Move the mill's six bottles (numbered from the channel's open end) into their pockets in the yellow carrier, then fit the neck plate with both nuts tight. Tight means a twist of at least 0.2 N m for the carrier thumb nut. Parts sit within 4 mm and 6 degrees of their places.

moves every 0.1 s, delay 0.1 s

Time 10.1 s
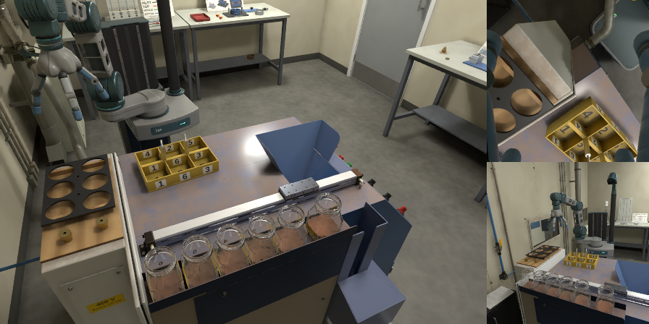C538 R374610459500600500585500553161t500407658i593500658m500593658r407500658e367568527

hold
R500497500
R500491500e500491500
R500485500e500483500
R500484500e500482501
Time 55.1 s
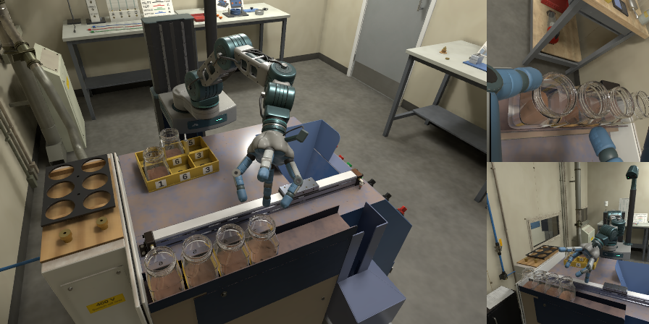C538 R512627378484555418402500519075t500453657i624500638m500547657r376500638e492583493

R498513488
R498517485
R498519484
R498518485
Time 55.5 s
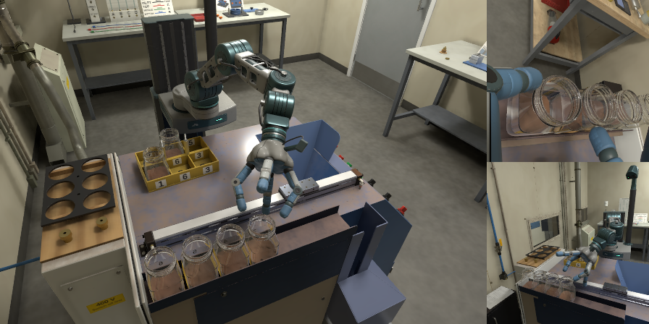C538 R512632374484555418402500519075t500453657i624500638m500547657r376500638e493587489

R498514488
R499510491t500505500m500495500
R500505495
R500502498t500505500
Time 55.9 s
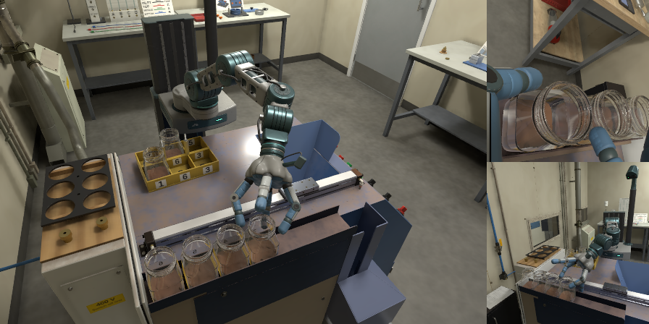C538 R511638368484555418402500519073t500454657i624500638m500546657r376500638e494594484

Rt500505500m500495500
Rt500504500
R500500499t500504500m500496500
Rt500499500m500496500
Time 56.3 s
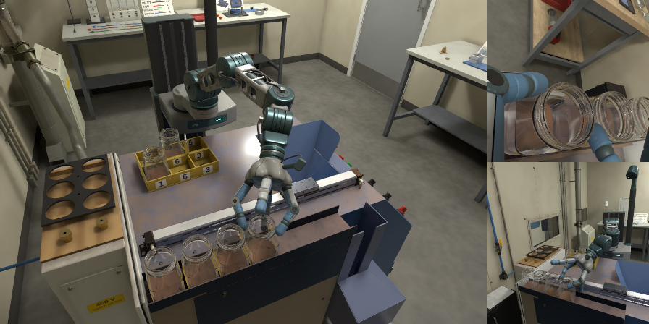C538 R511639368484555418402500519060t500461657i624500638m500540657r376500638e494594484

Rt500501500m500498500
Rt500505499i499500501m500493498r501500501
Rt500509497i495500504m500489496r505500504
Rt500510497i493500506m500487496r507500506
Ri493500506m500486496r507500506
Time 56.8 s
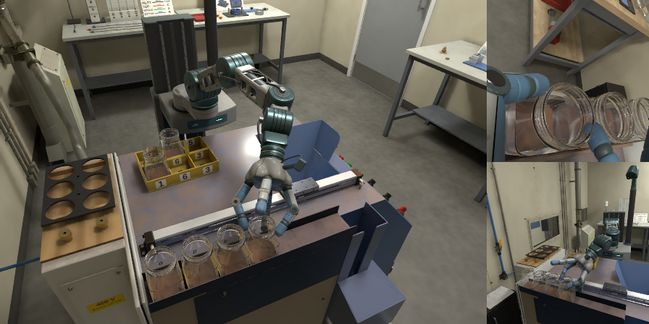C538 R511639367484555418402500519056t500463657i621500641m500537657r379500641e494594484

Ri493500505r507500505
Ri493500505r507500505
Ri493500505r507500505
Ri493500505r507500505
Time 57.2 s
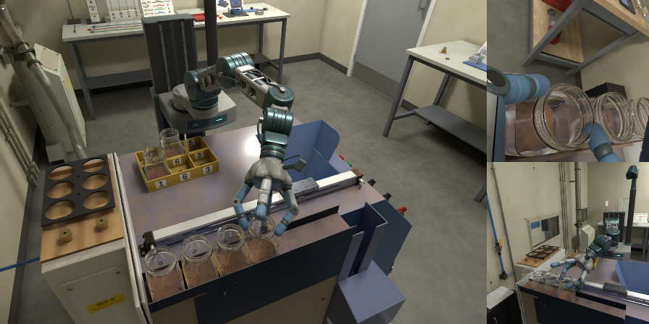C538 R511639367484555418402500519056t500463657i613500647m500537657r387500647e494594484

Ri493500505r507500505
R499499500
hold
Ri501500499r501500501
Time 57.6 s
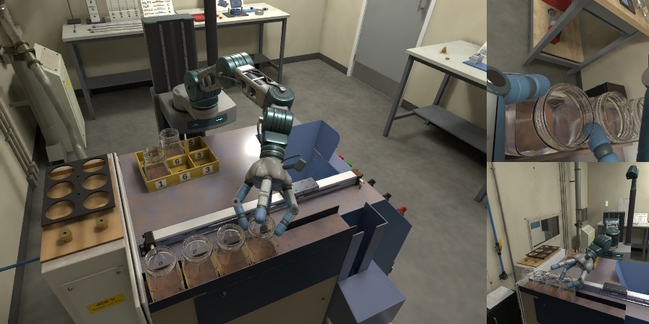C538 R511639368484555418402500519056t500463657i606500652m500537657r391500650e494594484

hold
Rr500500499
R500497500t500508498i498500501m500487496
R501491501i496500502m500488496
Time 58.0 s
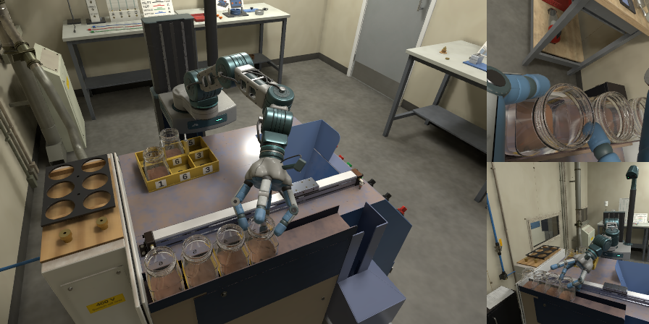C538 R511639368484555418402500519056t500463657i606500652m500537657r391500650e493594484

R502481503t500507498i496500502
R502472505i496500502m500489497
R498468514500500500500i496500502
R490472527502500500500
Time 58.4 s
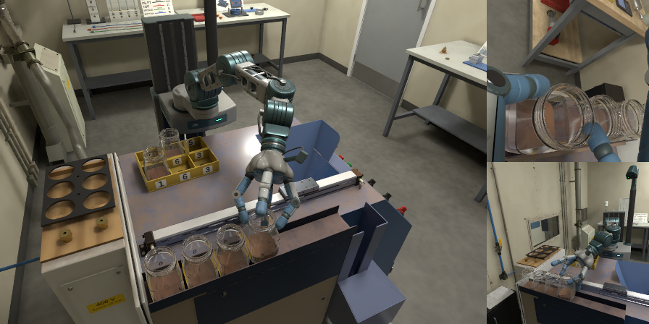C538 R512632369484555418402500519056t500463657i602500654m500537657r391500650e494593485

R483476539504500499500i497500501
R479480546505499499500
R479484547508497498500i498500501
R478485546511495497500e462469533
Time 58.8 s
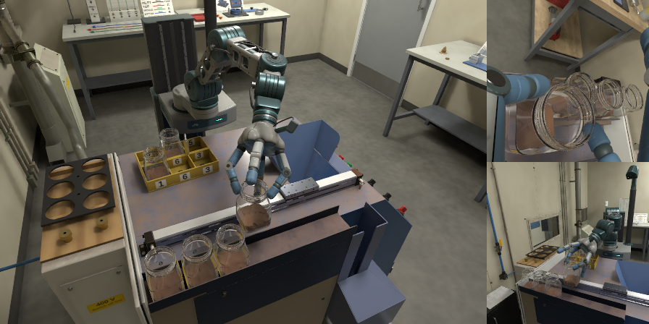C538 R505621386486559420401500517056t500463657i598500655m500538657r391500650e482572501

R477487543514493497500
R478489539516491497500
R481490536516490498500
R482490535516489498500
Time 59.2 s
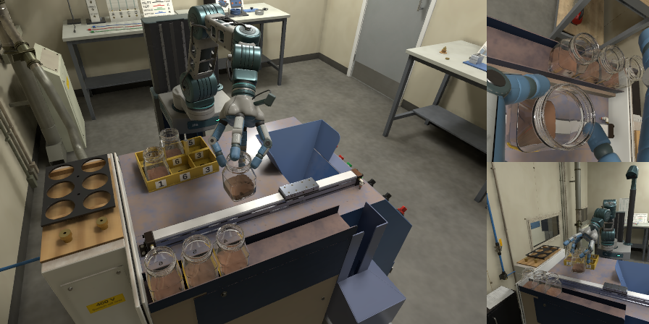C538 R497617402496571430400502508056t500463657i597500656m500538657r391500650e470565511

R480490535517489499500
R479490536518490499500
R479491538518493500500
R477491541519495500500
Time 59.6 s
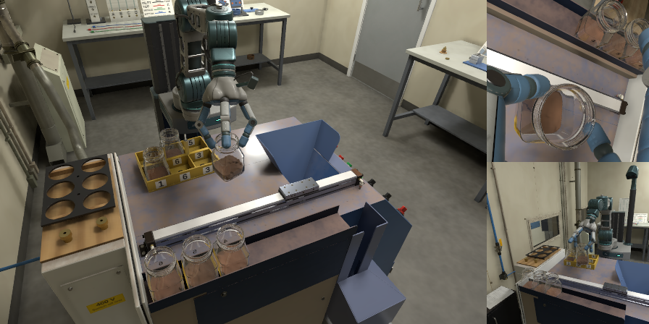C538 R489613417507585448400503493056t500463657i597500656m500538657r391500650e458562517

R475492544519499500500
R473495545519503501500
R474497545519507502500
R475498543518510502500
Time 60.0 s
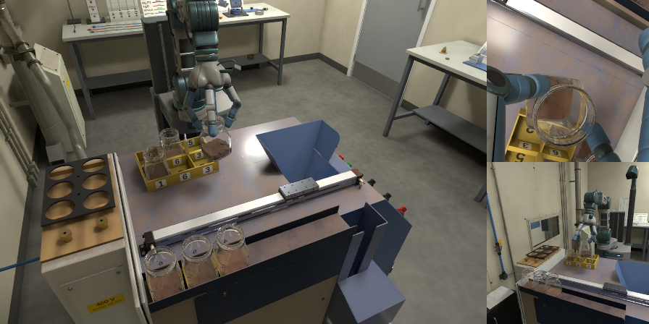C538 R479611436507596471400505492056t500463657i597500656m500538657r391500650e451561522

R477498539516510502500e509500512
R479499534514509502500e520500513
R484499529511508502500e518500510
R489500521508506502500
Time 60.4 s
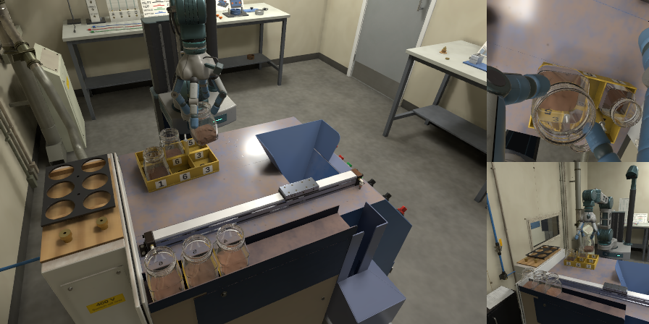C538 R469610453502600492400503507056t500463657i597500656m500538657r391500650e454561527

R491500512505503502500
R496499505503501501500
hold
hold
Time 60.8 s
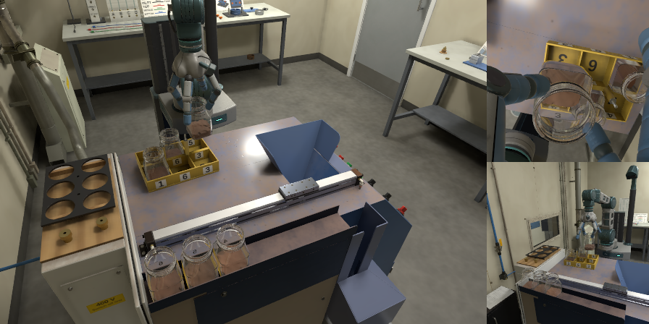C538 R465610459500600499401500512056t500463657i597500656m500538657r391500650e456561529

hold
hold
hold
Rt500508498m500486495
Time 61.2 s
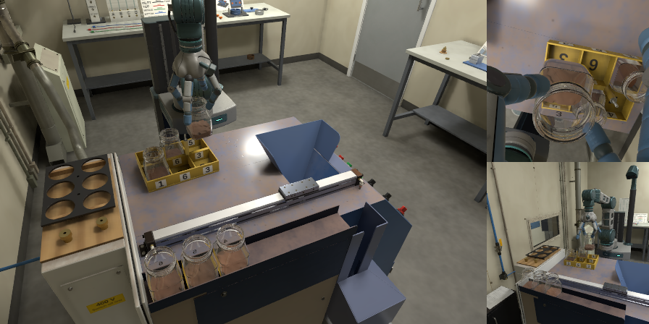C538 R465610459500600500401500512056t500463657i597500656m500538657r391500650e456561529

Rt500511497i501500499m500482494r499500499
R500500500m500481493
Rt500512496m500480493
Ri499500500r501500500
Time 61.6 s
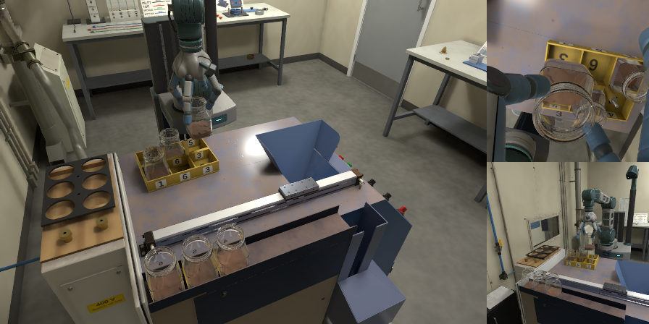C538 R465610459500600500401500512055t500463657i598500656m500537657r390500650e456561529

hold
hold
R500506501r506500503
R501515501r507500504
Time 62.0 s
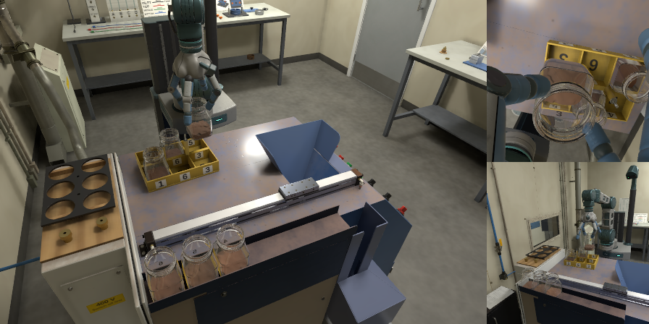C538 R465610459500600500401500512055t500463657i597500656m500537657r391500650e456561529

R502528501t500511497r508500504
R502538501r507500503
R501542501
R500539501500499500500
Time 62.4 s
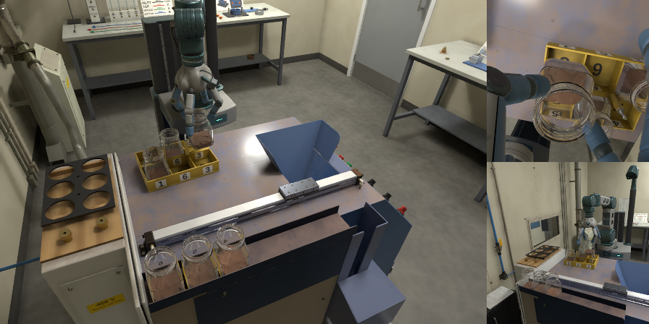C538 R466622459500600500401500512055t500463657i597500656m500537657r400500654e456561531

R500529501
R500519500
R500512500
R500509500
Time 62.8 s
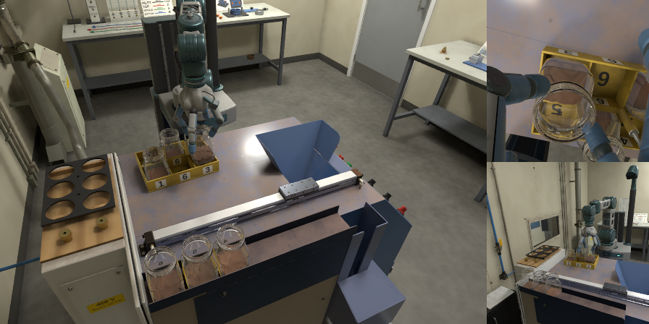C538 R466635460500600500401500511055t500463657i597500656m500537657r402500655e457561530

hold
hold
R500499501
hold
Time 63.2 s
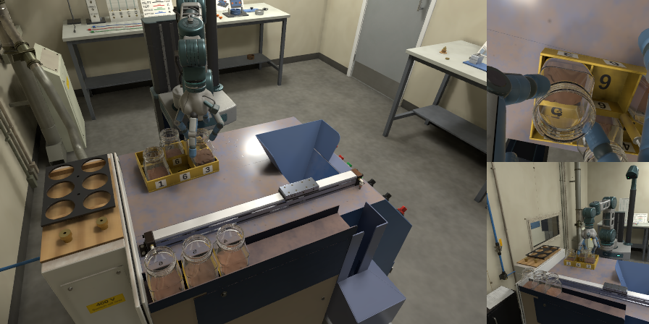C538 R466638460500600500401500511055t500463657i597500656m500537657r402500655e457561530

hold
R499502500502500500500
R499506501505500499500
R499512502509500499500
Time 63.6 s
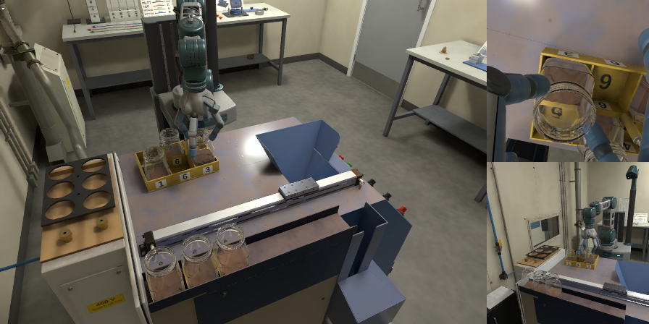C538 R466638460500600501401500511055t500463657i597500656m500537657r402500655e457561530

R499515502510500499500
R500513502509500499500
R500510502507500499500t500509497m500486495
Rt500503499m500495498
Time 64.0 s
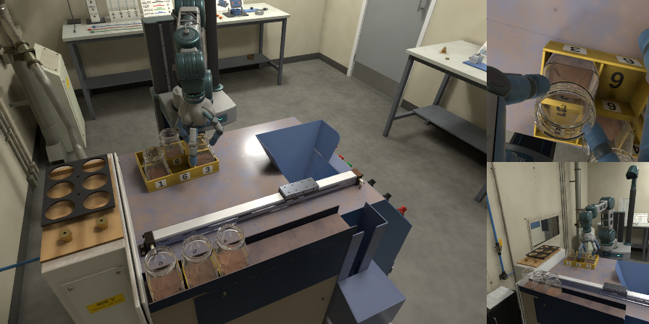C538 R466645461501599515401500511055t500463657i597500656m500537657r402500655e457561520

R500502501t500499500m500501500
Rt500496500m500503500
Rt500495500m500504500
Rt500494500i512500494m500505500r488500494
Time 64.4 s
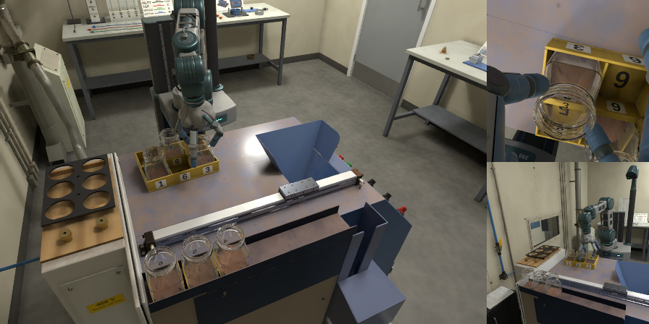C538 R466645461502599517401500512059t500461657i597500656m500539657r402500655e457562519

Rt500497500i520500489r485500492
Ri517500490m500502500r482500489
Ri514500490r486500490
Ri510500492r488500491
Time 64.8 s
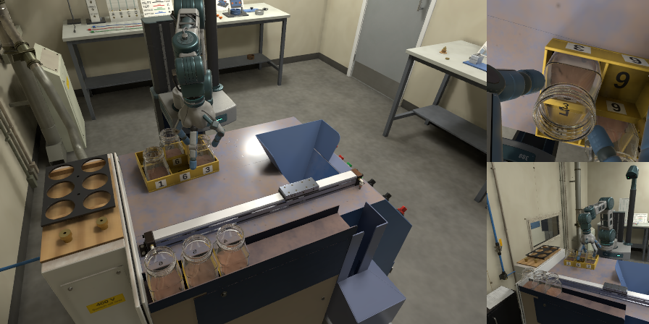C538 R466645461502599517401500511069t500456657i613500647m500544657r389500648e457562519

hold
Ri504500496
Rr498500498
hold
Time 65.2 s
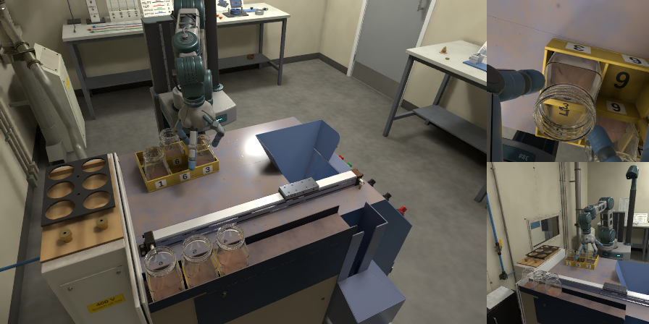C538 R466645461502599517401500511069t500456657i623500639m500544657r377500639e457562519

R500497500499500500500i501500499
R500492500497500500500
R500483501493500501500
R500471502488500502500
R501464497485500502500
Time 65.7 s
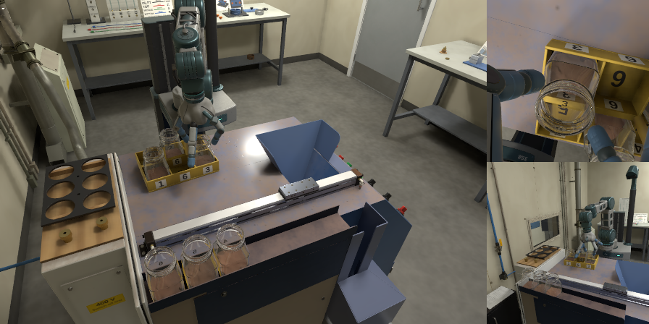C538 R466642461501599512401500512069t500456657i624500638m500544657r376500638e457561524

R501463487483501502500
R500469472484502502500
R501478457486503502500
R502486448489503502500
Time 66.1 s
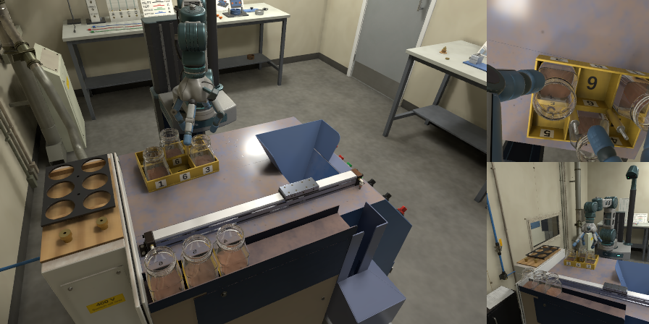C538 R466626453499599486401500514069t500456657i624500638m500544657r376500638e458561532

R504489444489503502500
R507490445488503503500
R512491447486503503500
R518492448484502503500
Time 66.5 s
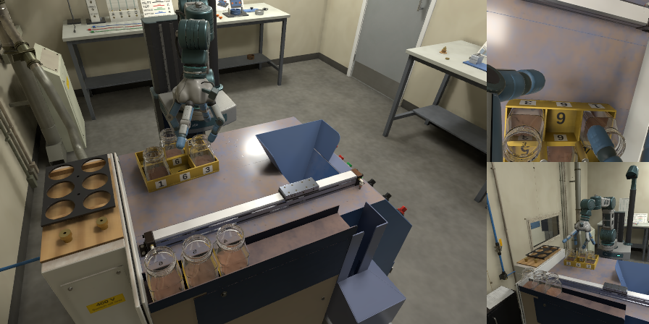C538 R468621429494595470402500518069t500456657i624500638m500544657r376500638e462562518

R524493450483501503500
R529494453482500504500t500497500m500503500
R535495455481500504500
R537496457481500504500
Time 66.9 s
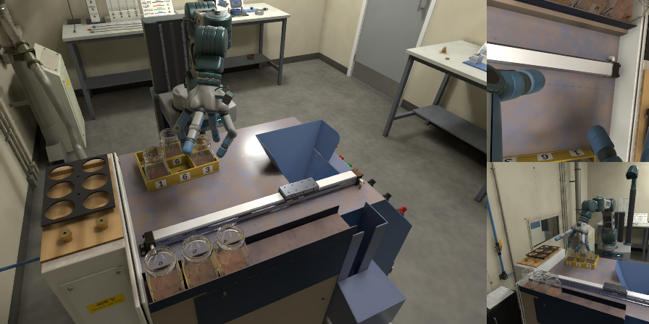C538 R477618410490587452402500520070t500456657i624500638m500544657r376500638e468564511

R537497457481499504500
R534502456481499504500
R528509453482499504500
R518517453484499503500
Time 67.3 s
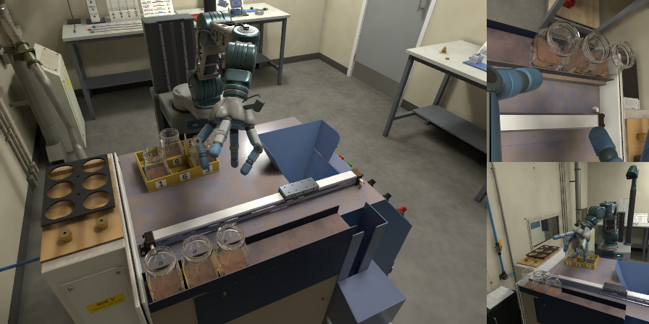C538 R491616392486571431402500520074t500453657i624500638m500547657r376500638e479570503

R506524457487499502500
R499523467490499501500
R497517478493500501500
R499511488
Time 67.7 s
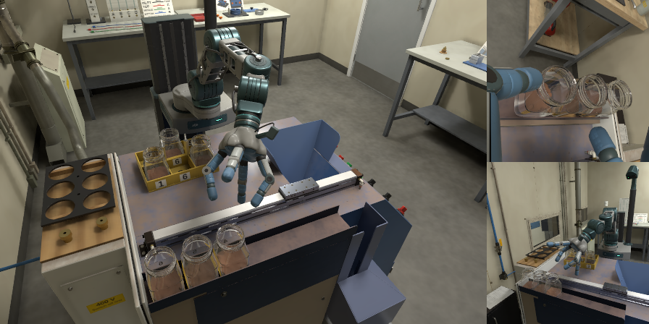C538 R495625373484556419402500519074t500453657i624500638m500547657r376500638e484580491

hold
hold
hold
hold
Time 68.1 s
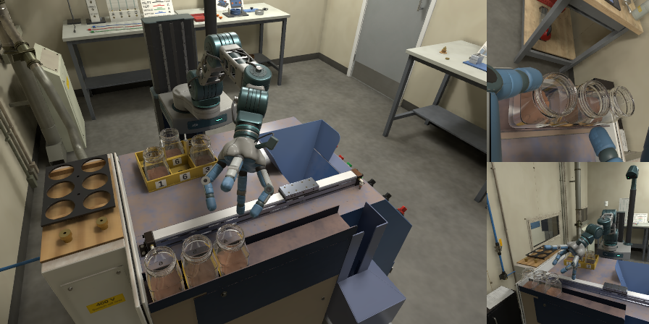C538 R495627371484555418402500519074t500453657i624500638m500547657r376500638e484581490

hold
hold
R499504496
R498509492
R497514488
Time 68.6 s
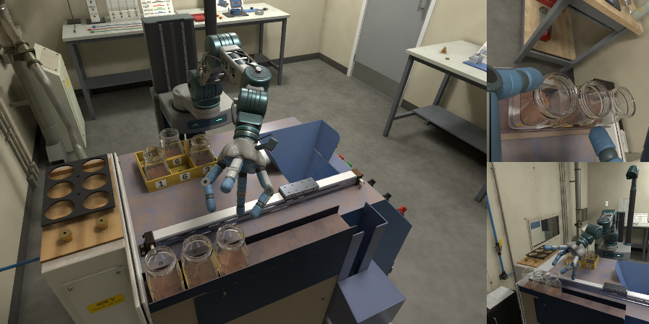C538 R495628369484555418402500519074t500453657i624500638m500547657r376500638e484582489

R497516486
R498518484
R498518484
R498515487
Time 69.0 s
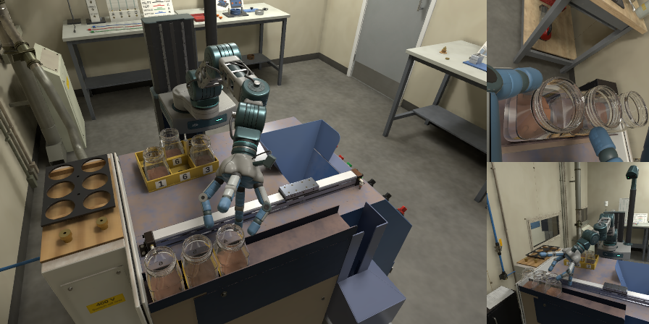C538 R494635363484555418402500519074t500453657i624500638m500547657r376500638e484587484

R498510491t500504500m500495500
R499505495
Rt500504500
R500500499t500504500m500495500
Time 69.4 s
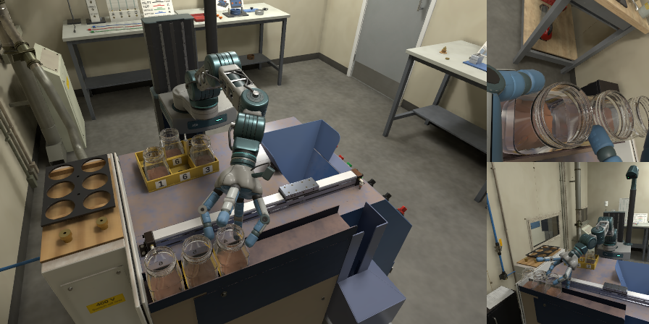C538 R493639360484555418402500519067t500457657i624500638m500543657r376500638e484592480

Rt500504500
Rt500504500m500496500
Rt500499500m500496500
Rm500496500
Rt500502499m500497499
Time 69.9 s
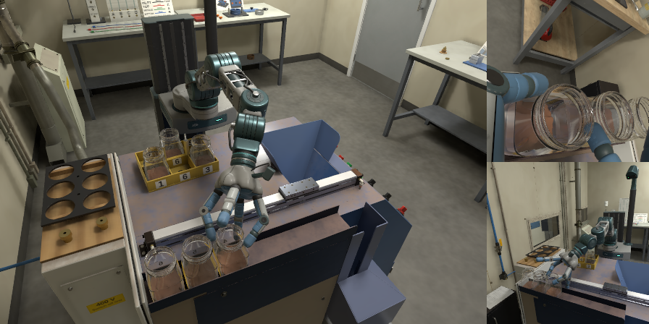C538 R493639360484555418402500519059t500460657i624500638m500538657r376500638e484592480

Rt500507499i497500502m500492498r503500502
Rt500510498i494500506m500487496r507500506
Ri493500506
Rt500509497i493500505m500486495r507500505
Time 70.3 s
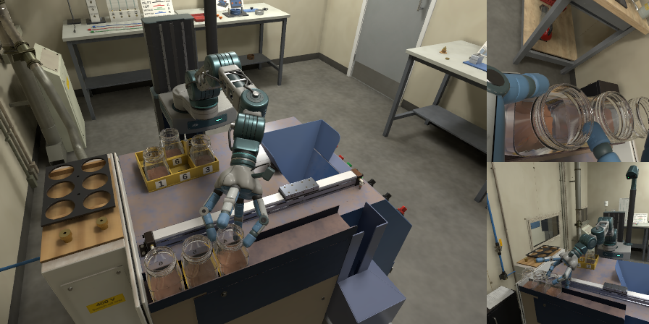C538 R493639360484555418402500519056t500462657i620500642m500536657r380500642e484592480

Ri493500505r507500505
R500496501t500508498i493500505m500487496r507500505
R500490502i493500505m500488496r507500505
R501479503i493500505r507500505
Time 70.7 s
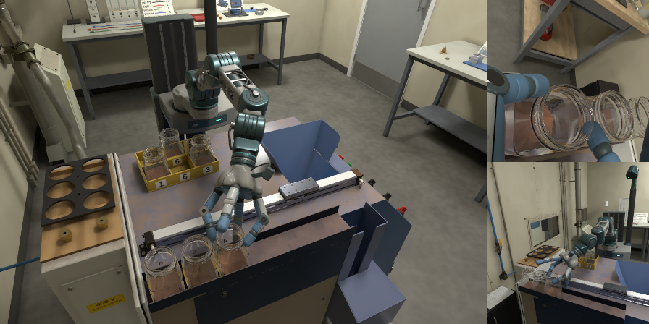C538 R493638360484555418402500519055t500462657i612500648m500536657r388500648e484592480

R501468506t500507498i493500504m500489496r507500504
R497465517501500500500i494500504m500489497r507500504
R488471534503500499500i495500503r506500503
R479477546505500499500i496500502r506500503
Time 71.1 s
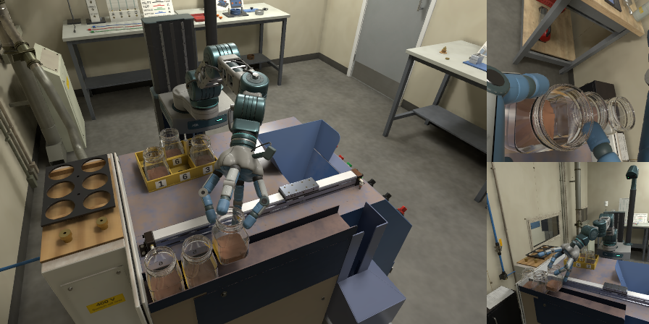C538 R493626365484556418402500519056t500462657i604500653m500536657r397500653e484587484

R475481550507501499500i499500500r505500502
R473484549509502498500i499500500
R470486547512503497500i498500501r502500501
R466487546515505497500
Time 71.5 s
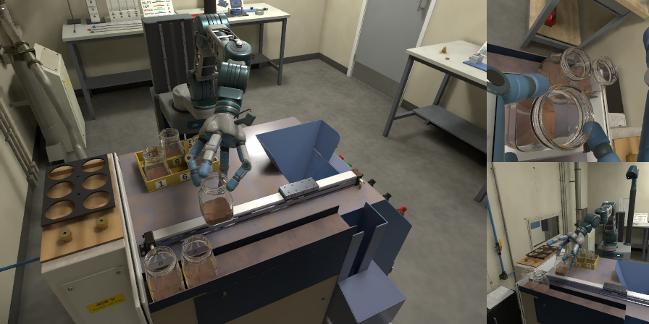C538 R482619386485564424402500520056t500462657i601500654m500537657r402500655e476570501

R464488545517506496500i497500501
R465489544518506496500
R464489544518506495500
R463490544518505495500
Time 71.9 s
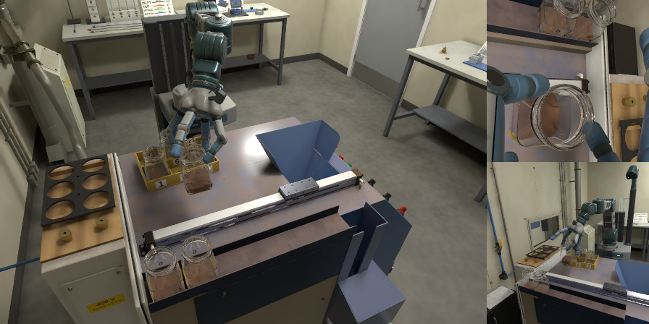C538 R467614405484580442404500527056t500462657i598500656m500537657r402500656e468564512

R462491544517504495500
R462492544516502495500
R461493544515499495500
R460495543515497496500
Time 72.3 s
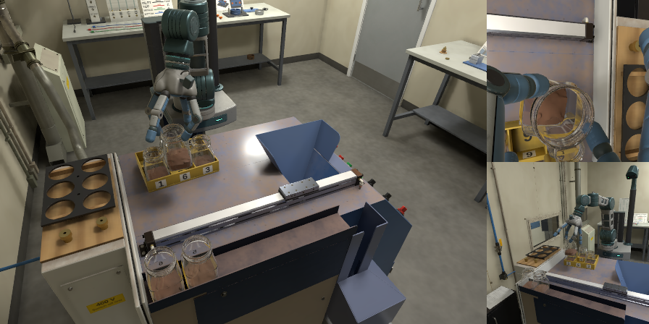C538 R450611427489593464405500530056t500462657i598500655m500537657r403500656e458561520

R459497543514495496500
R460499542513494497500
R459499543513493497500
R461498541512492497500e467500514
